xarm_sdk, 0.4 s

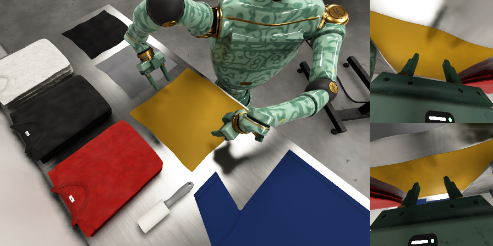R 241 -414 71, 40 41 -82, -73 69 -1, 61. L 457 -173 69, -32 -36 -88, 75 -66 0, 61. Camera 773 -309 727, -45 0 -89, -1 100 0
right.set_servo_cartesian([241.3, -413.9, 71.2, -179.4, 34.9, -133.0])
right.set_gripper_position(471)
left.set_servo_cartesian([456.6, -173.5, 68.9, -179.9, 28.5, 48.5])
left.set_gripper_position(471)

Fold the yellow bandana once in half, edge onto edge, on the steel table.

right.set_servo_cartesian([241.7, -416.4, 39.1, -179.3, 34.9, -133.5])
left.set_servo_cartesian([466.6, -170.8, 40.7, -179.9, 28.5, 48.6])
